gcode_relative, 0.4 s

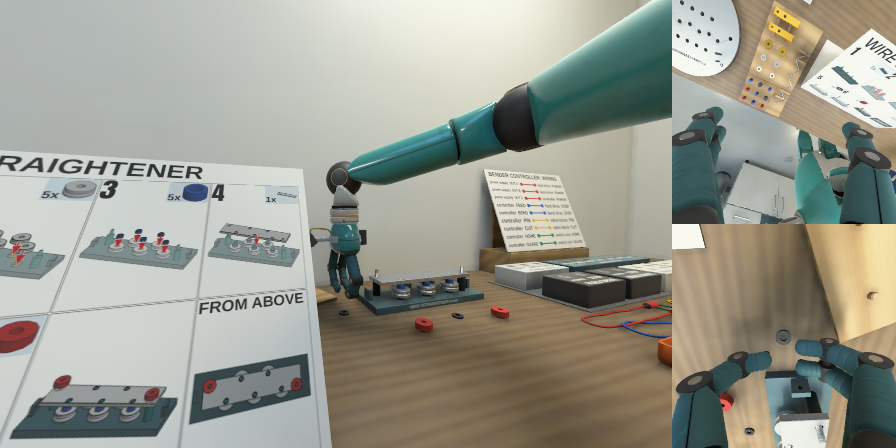R 504 -375 39, -1 -1 -100, 92 -40 0, 22, tips 0 -21 129, 12 19 130, -12 19 130. L 488 283 376, 0 0 -100, 0 -100 0, 126, tips 0 75 145, 12 -74 147, -12 -74 147. Base. Head -41 2. Camera 175 -60 201, 75 -66 -4, -66 -75 0

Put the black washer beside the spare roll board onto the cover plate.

T1 G91 G1 X0.8 Y0.7 Z-17.0 A0.0 B0.0 C0.0 S24.0
